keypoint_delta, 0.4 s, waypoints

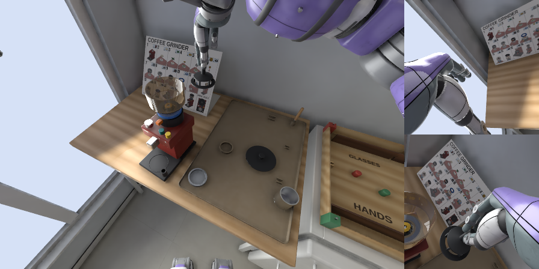R 4 205 411, 0 100 0, -8 0 100, 2, tips 15 38 124, 24 53 125, 7 57 125, -10 43 56. L -441 155 286, 0 99 11, -3 11 -99, 96, tips 15 12 123, 21 -106 124, 4 -106 125, -13 -107 122. Base. Head 1 51. Camera 580, 0 78 63, 100 0 0

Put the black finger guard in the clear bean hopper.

R408492496503500506498500496t501513495i498495498m499492497r500500500 L500500500500499500500499500 B500500500
